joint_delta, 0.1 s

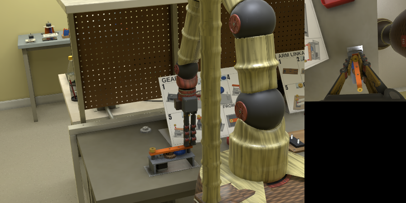R joints 2 11 27 118 0 24 -79, 453 -15 103, -1 0 -100, -97 23 1, 20. Torso joints 245. Base. Camera -763 663 783, 86 -38 -35, -42 -91 -5

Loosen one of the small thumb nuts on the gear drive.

R499498502498494504212491 B500500500
